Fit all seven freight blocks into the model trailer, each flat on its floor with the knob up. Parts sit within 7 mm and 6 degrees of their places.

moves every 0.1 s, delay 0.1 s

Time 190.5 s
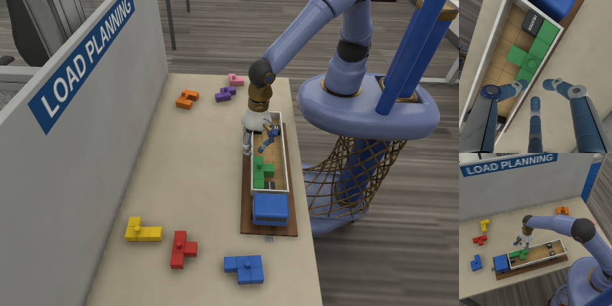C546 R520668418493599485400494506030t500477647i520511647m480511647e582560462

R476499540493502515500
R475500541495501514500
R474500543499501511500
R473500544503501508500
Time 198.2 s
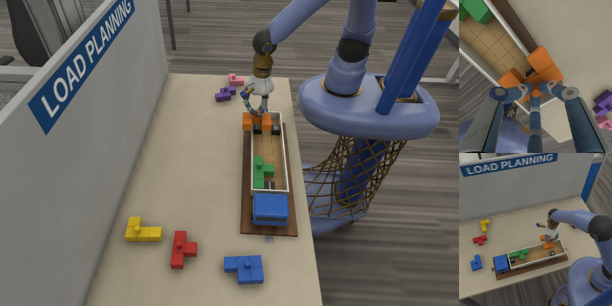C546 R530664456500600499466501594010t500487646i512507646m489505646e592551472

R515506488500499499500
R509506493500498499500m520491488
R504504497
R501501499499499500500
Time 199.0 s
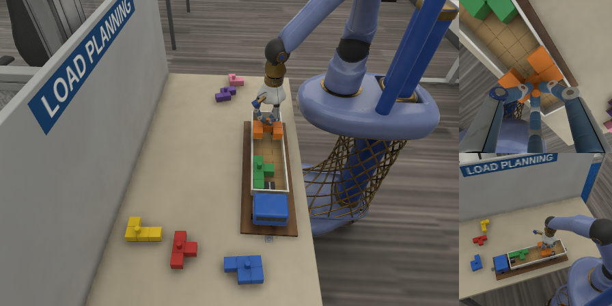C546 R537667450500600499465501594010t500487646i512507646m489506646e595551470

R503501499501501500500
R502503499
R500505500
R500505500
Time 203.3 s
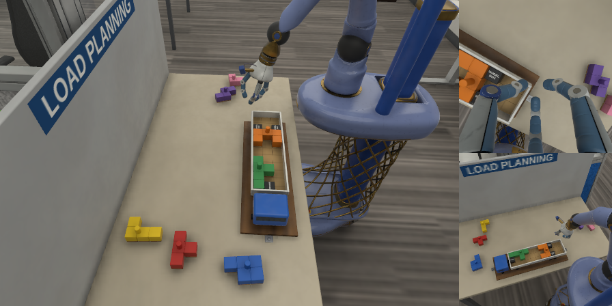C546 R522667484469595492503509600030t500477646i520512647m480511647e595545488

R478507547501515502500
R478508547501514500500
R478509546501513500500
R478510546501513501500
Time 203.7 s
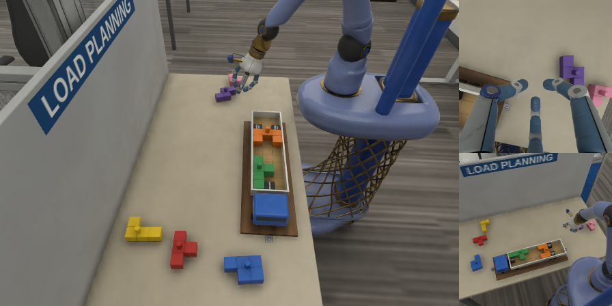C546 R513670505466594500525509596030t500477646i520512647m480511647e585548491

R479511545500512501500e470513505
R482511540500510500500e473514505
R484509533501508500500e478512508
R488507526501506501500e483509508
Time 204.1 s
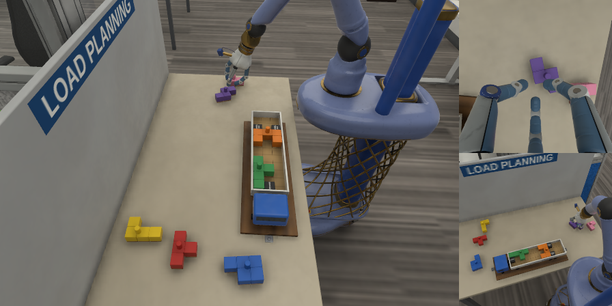C546 R504675524466594506541509591030t500477646i520512647m480511647e572553494

R492505517500504501500e489506505
R496502509e494504503
Re499501501
R500500500
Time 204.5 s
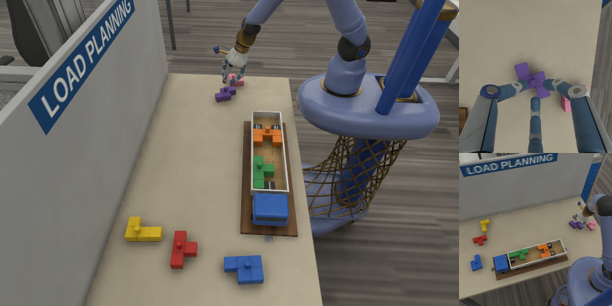C546 R501677530466594507545509589030t500477646i520512647m480511647e567556496

hold
R499501500500500499500
R496504500499500494500
R494508499498500488500
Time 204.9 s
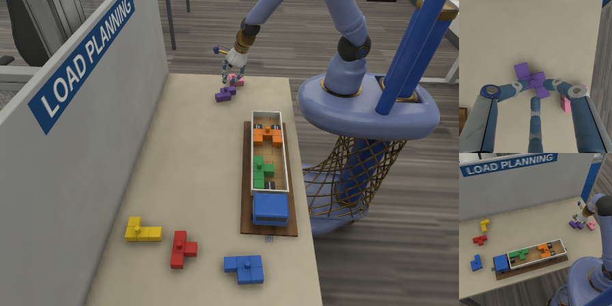C546 R501678530468594507545509589030t500477646i520512647m480511647e566557496

R493512499497500483500
R494513500496500481500
R497514500497500484500
R499515500498500489500t500502500i498499500m503498500
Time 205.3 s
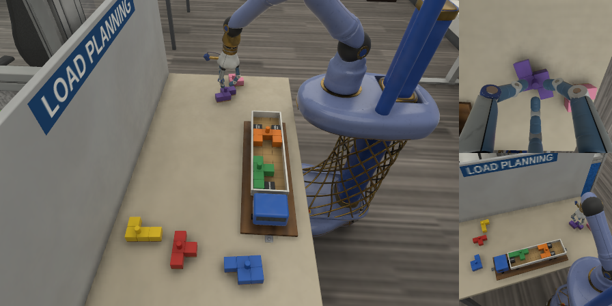C546 R499683530492600502546502589030t500477646i520512647m480511647e555568489

R500514500498500494500t500504500i496497500m505497500
R500512501
R500507501t500504500i496497500m505497500
Rt500504500i496498500m505497500
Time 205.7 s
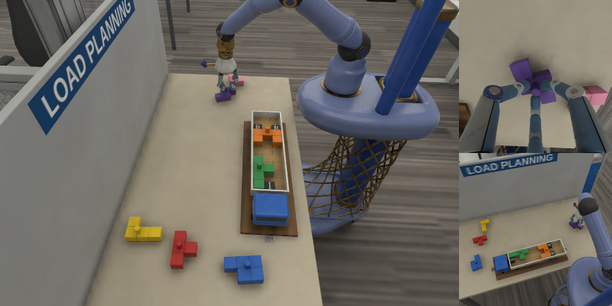C546 R499689530500600500547500588022t500481646i517509647m484509647e548575490

Rt500504500i496498500m505497500
Rt500504501i495498500m505497500
Rt500504501i495497500m505497500
Rt500501499i498499499m503498498
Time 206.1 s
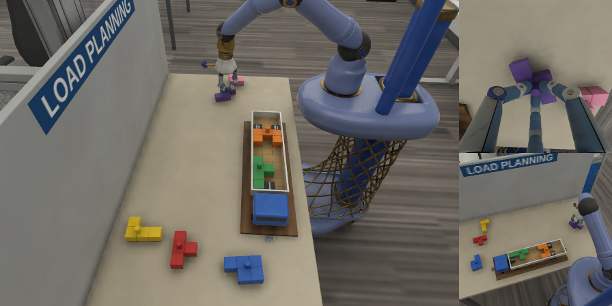C546 R499689530500600500547500588013t500485647i513508647m488507648e548575490

R500498500t500506496i491495495m510494494
R500497500t500512492i484491489m517490488
R500492500t500516491i480489486m521488485
R500488500t500513494i484491490m517490489
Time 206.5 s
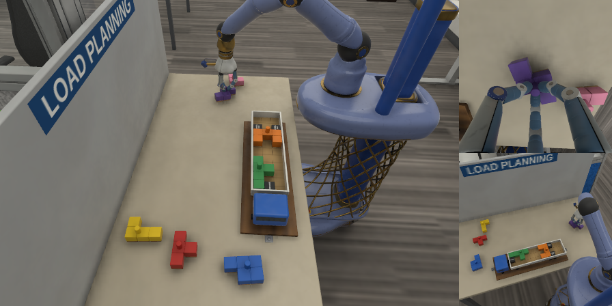C546 R499688530500600500547500588010t500486646i512507646m490506647e549575490

R500485500t500510495i487492492m514492491
R500483499t500511495i486492492m515491491
R500484499t500513493i484491490m517490489
R500488501t500514493i482490489m519489488
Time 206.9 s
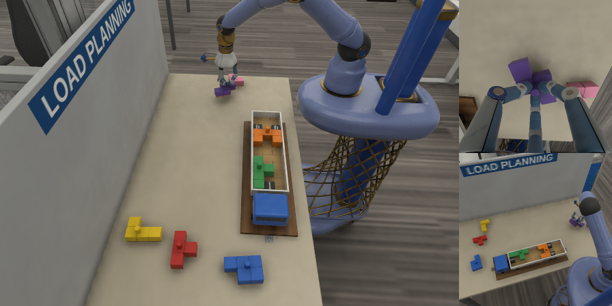C546 R499681530500600500547500588010t500486646i512506646m490506646e551572489

R500493501t500515492i481489488m520489487
hold
hold
hold
R502487495500497500500
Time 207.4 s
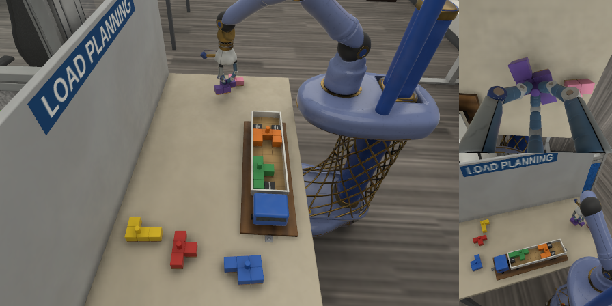C546 R499679530500600500547500588010t500486646i511506646m490506646e553570489

R506475489500493500500
R513472478500488500500
R518475468500484499500
R522482461500481499500
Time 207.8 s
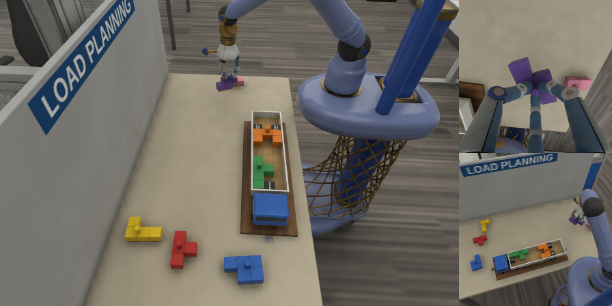C546 R502670525500600500537500593010t500486646i512506646m490506646e559564487

R524488458500478499500
R524493457500476499500
R525496456500475499500
R525498456500475499500
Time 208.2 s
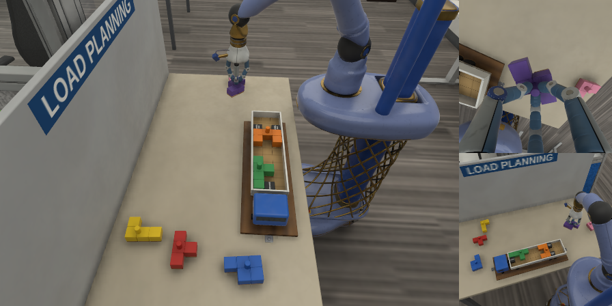C546 R512665507500600501505499600010t500486646i512506646m490506646e574555483

R525500456500474499500
R525500457500474499500i482489488m519488487
R524500457499475499500
R523500460499477499500
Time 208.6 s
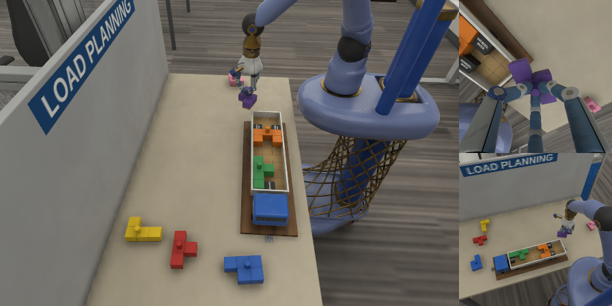C546 R522664488500600501466499594010t500486646i512506646m490506646e585550482

R521501464500479500500
R517503471500484500500
R512504478499489499500
R508505486499493499500
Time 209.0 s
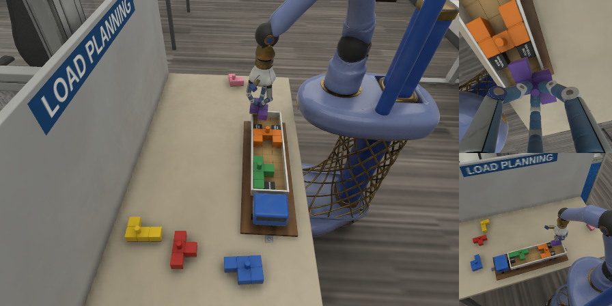C546 R531665472499600501439499579010t500486646i512506646m490506646e591548482

R505506491500496500500
R503503496
hold
R500500500499500500500
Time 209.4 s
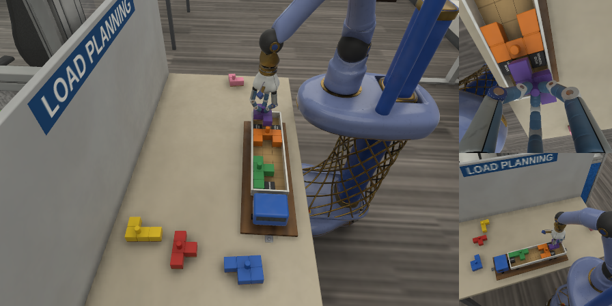C546 R534667467500600501433499574010t500486646i512506646m490506646e591548480

hold
hold
hold
R500500501
R500501501499501499500
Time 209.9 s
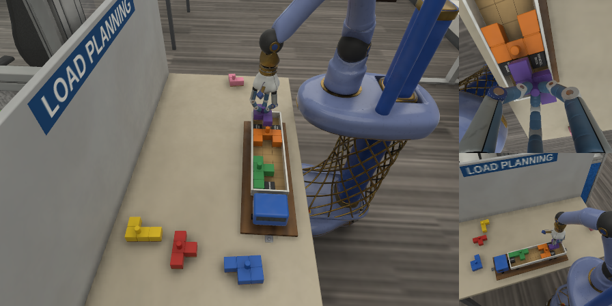C546 R534667467500600500433500574010t500486646i512506646m490506646e591548480

R501503500
R500504500
R500504500
R500505500i482488488m518488488
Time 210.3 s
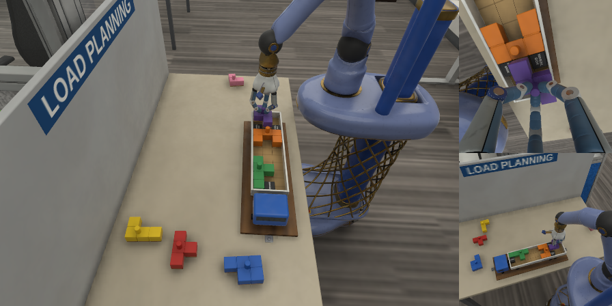C546 R534669467501600500434501575010t500486646i512506646m490506646e590549480

R500505501
R500504501
R500504500
R501505500
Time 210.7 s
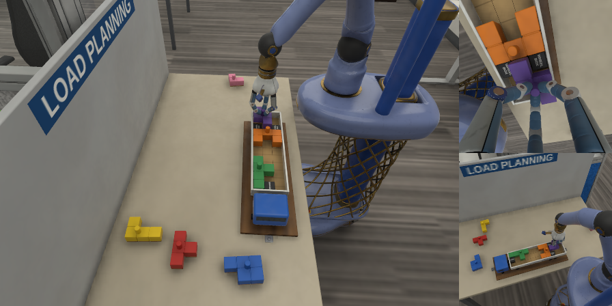C546 R534671467501600500434501575010t500486646i512506646m490505646e589549479

R501505500e499502494
R500504500
R500504500
R500504500
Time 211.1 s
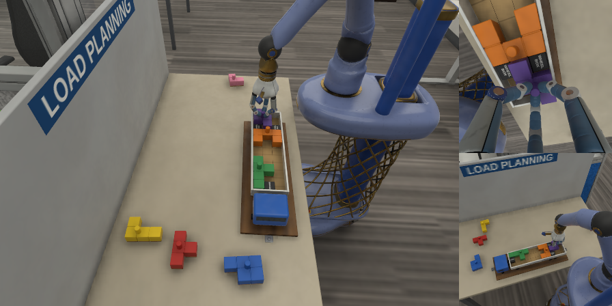C546 R534673467501600500434501575010t500486646i512506646m490505646e588550477

R500504500
R500505500
R500505500
R500504500
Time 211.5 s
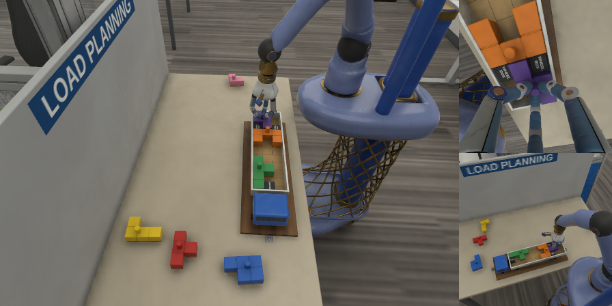C546 R534675467501600500434501575010t500486646i512506646m490505646e586551476

R500502500
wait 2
Rt500508496i491494495m509493495
Rt500499500i499500500m501500500
Ri501500500m499500500
Rt500499500i501501500m499501500
Rt500499499i502501499m498501499
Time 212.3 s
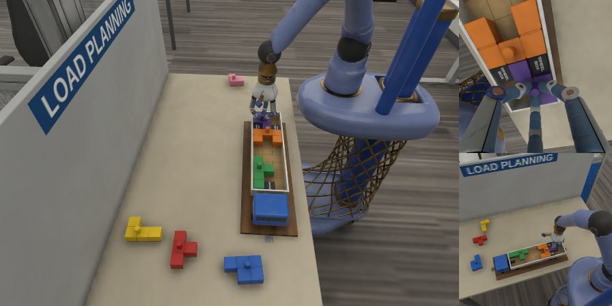C546 R534676467501600500434501575014t500484646i513507646m488506647e586552475

Rt500498500
Rt500498500i502501500
Rt500499500
R500492502500501500500t500495500i505503500m493504500
R499479506500503501500i505503500
R496475518499510503500
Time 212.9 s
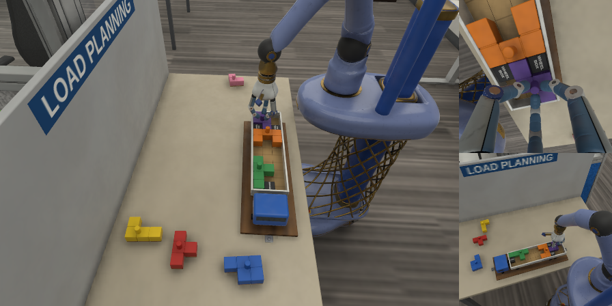C546 R534674468501600500435501576022t500480646i517509646m485508646e587551476

R491481535497521506500i502502501m497502501
R487490546496528508500
R487495548496531510500t500500501
R488498547496532510500
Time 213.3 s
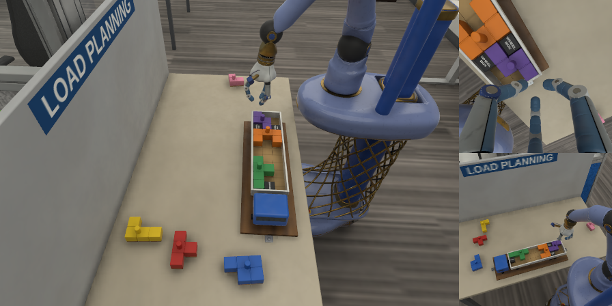C546 R530667483490599496463500593030t500477646i520512647m480511647e592546486

R488500546496532510500
R488502546496533510500
R488503546496533508500
R488504546496533506500
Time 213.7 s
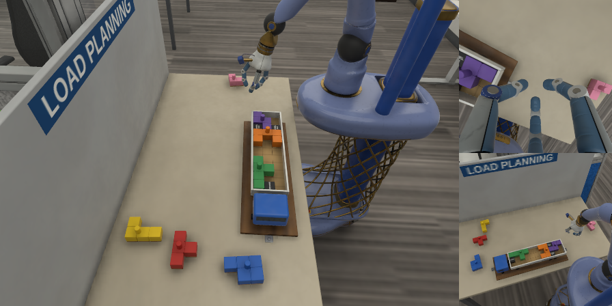C546 R524667503474596498512505599030t500477647i520512647m480511647e593545493

R487506546496533506500
R486507548495533506500
R486509549495532504500
R486510550495531503500
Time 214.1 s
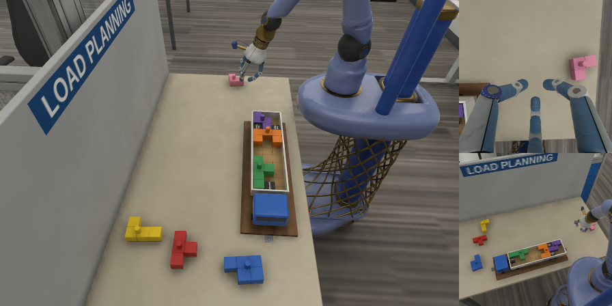C546 R519669524467594506557515581030t500477647i520512647m480511647e586547496

R486511549495530503500
R487511547496527503500
R488511542497522502500e470517506
R490508532498516502500e476515505
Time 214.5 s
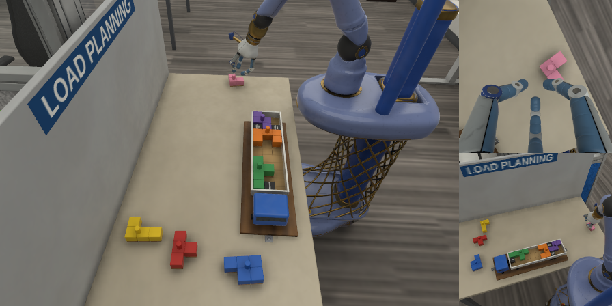C546 R513674546468594513585523548030t500477647i520512647m480511647e572553499

R493506524499510502500e484511506
R496504514499506501500e491507505
R498502506
hold
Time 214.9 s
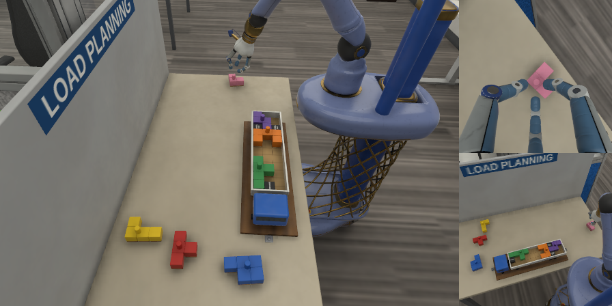C546 R510677555469594515591525534030t500477647i520512647m480511647e564558502

hold
R496504500498500495500
R493509501495500489500
R493512502493499484500
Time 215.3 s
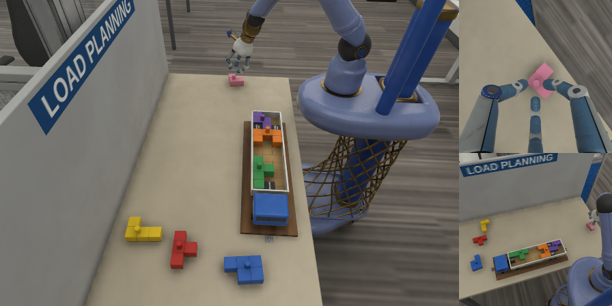C546 R509678555473596513592521534030t500477647i520512647m480511647e562560501

R496513503492499482500
R498515502493500484500
R499515501495501489500t500504500i497498500m503498500
R500514500497500495500t500506500i496497500m505497500
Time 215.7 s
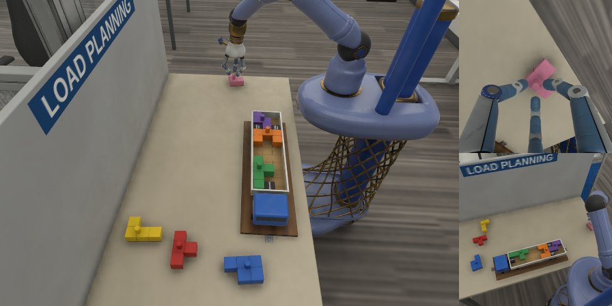C546 R508685556497600502594502533029t500477647i520512647m480511647e548573499

R500511500t500506500i495497500
R499506500t500506500i495497500m505497500
Rt500506500i495497500m505497500
R500500500t500506500i495497500m505497500
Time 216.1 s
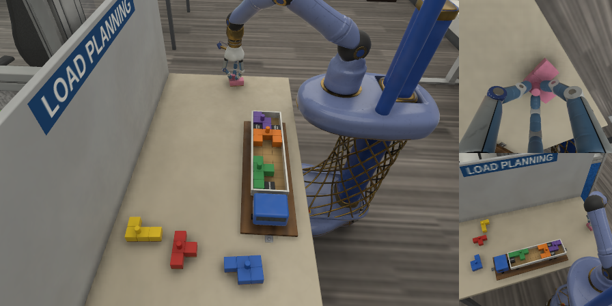C546 R508689556500600500594500533016t500485647i515508647m486508647e545578501

Ri497498500m505497500
Rt500504498i495497497m505497497
Rt500510494i487492492m513493492
Rt500515491i481489487m518490487
Rt500512494i485491491m515492491
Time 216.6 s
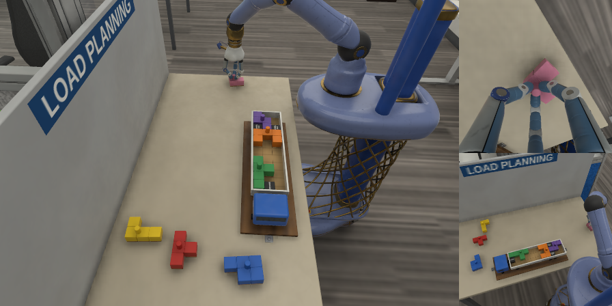C546 R508689556500600500594500533011t500488647i513507647m488507647e545578501

R500498500
R500496500t500511494
R500492500
R500488500
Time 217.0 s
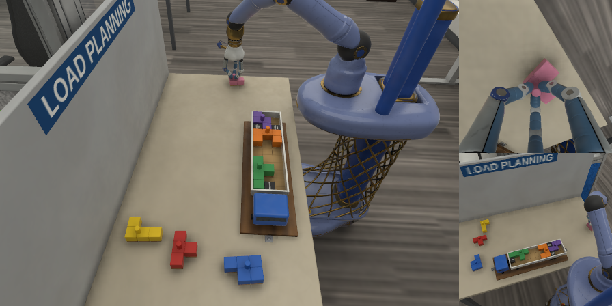C546 R508687556500600500594500533010t500488647i512507647m489506647e545577501

R500485500
R501483500
R500484500
R500488500t500512494i484491491m515491491
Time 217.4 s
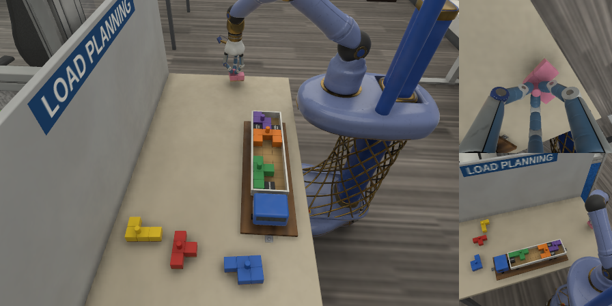C546 R508681556499600500594500533010t500488646i512507647m489506647e548574500

R500494500t500514493i482490489m517490489
Rt500515492i480489488m519489488
Rt500516492i479488487m520489487
hold
R500497499500499500500
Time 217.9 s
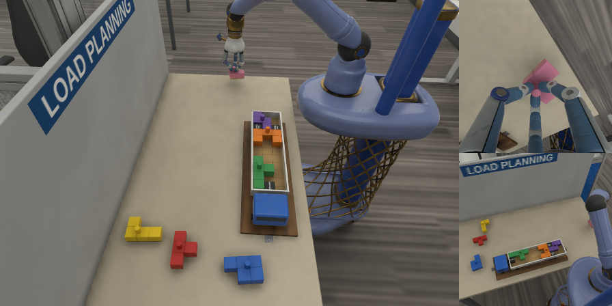C546 R508679556500600500594500533010t500488646i512507647m489506646e549573499

R501485497500494500500
R504472493500487500500
R509467483500479499500
R513468473500472499500
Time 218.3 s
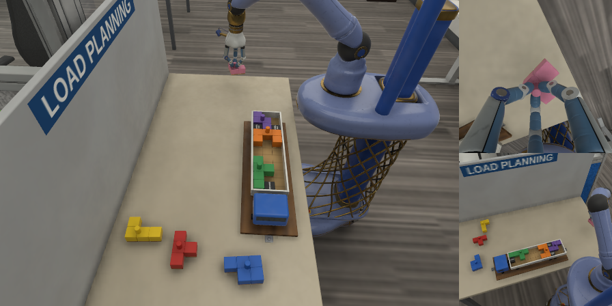C546 R510670553499600500589500546010t500488647i512507647m489506646e553569498

R516475467500468500500
R517483466500467499500
R516489466500467499500
R516493466500467499500
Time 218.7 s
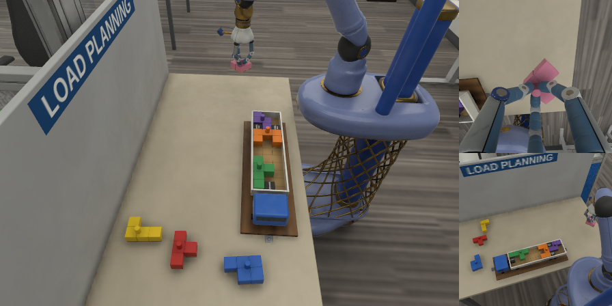C546 R516661539499600501557500582010t500488647i512507647m489506646e567556494

R516496467500467499500e526486497
R515498469499467499500e523489499
R514499470499467499500
R515499470500467499500
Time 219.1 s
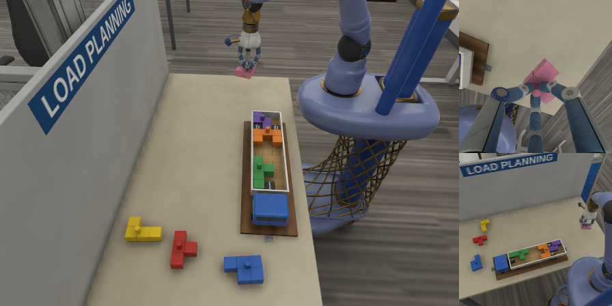C546 R523659525499600500510500600010t500488647i512507647m489506646e580550493

R515499470500468500500
R514500470499468500500
R513500471499467499500
R514500471500467499500
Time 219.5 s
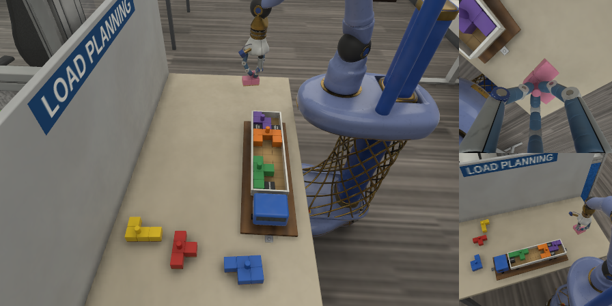C546 R529659511499600500460500592010t500488647i512507647m489506646e590546495

R514499471500468500500
R514499470499467500500
R514500470499467499500
R515500470500468499500
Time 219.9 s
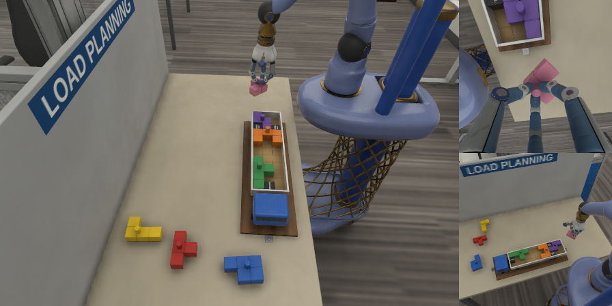C546 R535659498500600500420500560010t500488647i512507647m489506646e596544497

R515500469500468500500
R516500468499468500500
R515502467499468500500
R515505468499470499500
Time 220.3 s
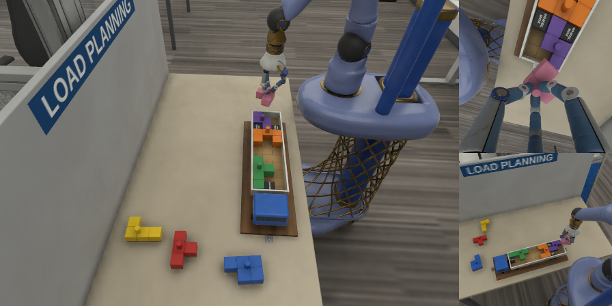C546 R541659484500600500401500514010t500489646i512507647m489506646e601543498

R513509474499477499500
R509513482499486500500
R505513491500493500500
R502511498
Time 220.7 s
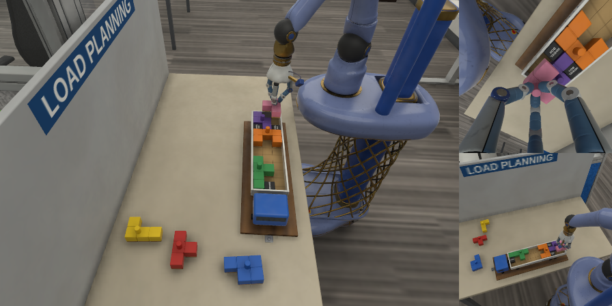C546 R546664474500600500401500484010t500489646i512507647m489506646e600543495

R500507500t500513493i481490488m518492489
Rt500510495i484492491m515493492
hold
hold
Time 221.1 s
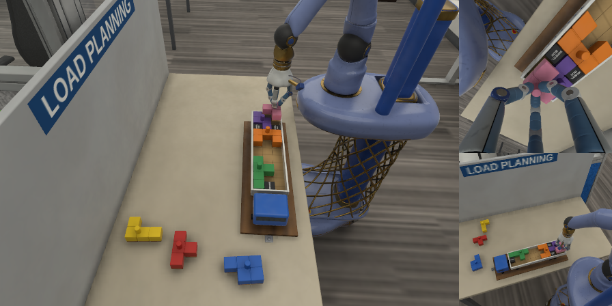C546 R546667474501600500401501483010t500488647i512507647m488507647e598544492

R500500500499500500500m515493491
R500501501497501499500
R500502501
R500504500499500499500
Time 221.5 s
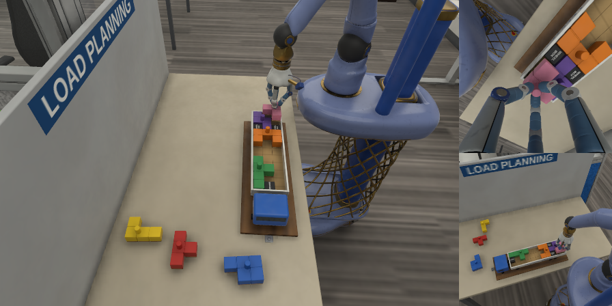C546 R546667474501600497401501484010t500488647i512507647m488507647e598544493

R500505500
R500504500
R500504500
R500505500
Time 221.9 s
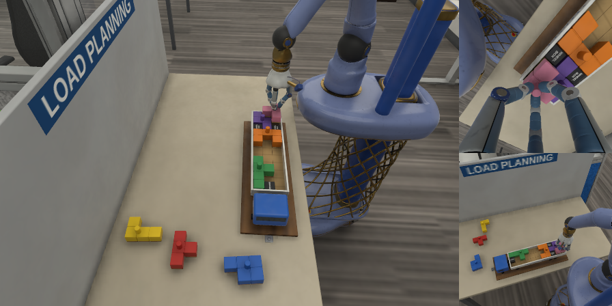C546 R546669474502600497401502484010t500488647i512507647m488507647e596544492

R500505500
R500505500
R500504500
R500504500
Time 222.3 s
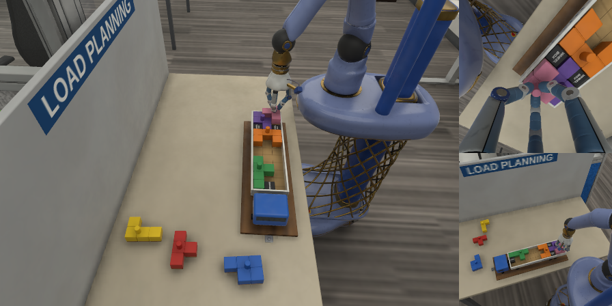C546 R546671474502600497401502484010t500488647i512507647m488507647e594545490

R500505501
R500505501
R500504500
R500504500
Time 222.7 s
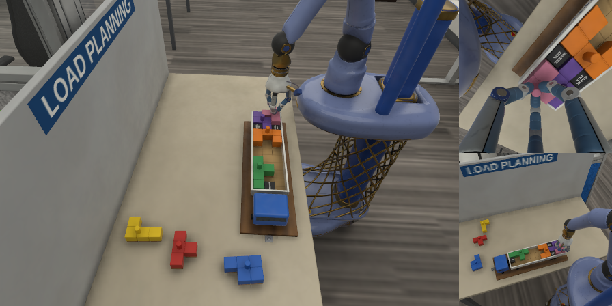C546 R546674474502600497401502484010t500488647i512507647m488507647e592546489

R500505500
R500505500
R500503500
R500501500
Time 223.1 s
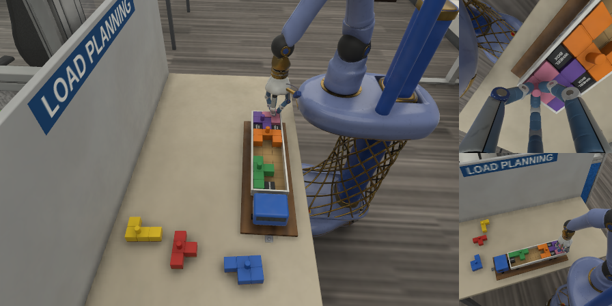C546 R546676474502600497401502484010t500488647i512507647m488507647e591547488

hold
hold
R500500500t500505497i492496495m508497496
Rt500501500i499500500m501500500
Rt500499500i501500500m499500500
